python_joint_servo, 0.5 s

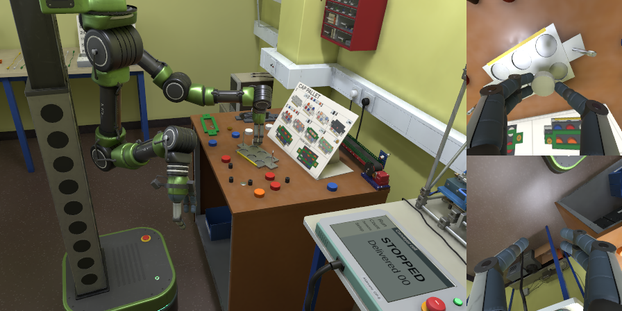R joints 56 -18 141 -30 -100 -120, 207 -467 116, 16 0 -99, 55 83 9, 50, tips 0 -34 146, 12 33 146, -12 33 146. L joints -27 43 51 -38 -97 -87, 661 -6 70, -1 -3 -100, 34 94 -3, 31, tips 0 24 145, 12 -24 146, -12 -24 147. Torso joints 559. Base. Camera -9 -1297 826, 34 79 -50, 93 -38 4
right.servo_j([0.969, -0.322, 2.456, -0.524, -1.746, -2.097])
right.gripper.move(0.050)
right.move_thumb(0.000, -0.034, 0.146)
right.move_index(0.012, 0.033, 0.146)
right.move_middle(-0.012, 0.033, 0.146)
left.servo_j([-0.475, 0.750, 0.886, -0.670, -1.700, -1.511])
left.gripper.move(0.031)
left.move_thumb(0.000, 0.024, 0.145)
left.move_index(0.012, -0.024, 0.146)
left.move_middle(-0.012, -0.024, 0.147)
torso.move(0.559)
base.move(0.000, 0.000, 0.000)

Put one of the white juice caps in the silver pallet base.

right.servo_j([0.968, -0.322, 2.457, -0.525, -1.747, -2.096])
left.servo_j([-0.623, 0.791, 0.753, -0.661, -1.556, -1.536])
left.gripper.move(0.016)
left.move_thumb(0.000, 0.014, 0.142)
left.move_index(0.012, -0.015, 0.144)
left.move_middle(-0.012, -0.015, 0.145)
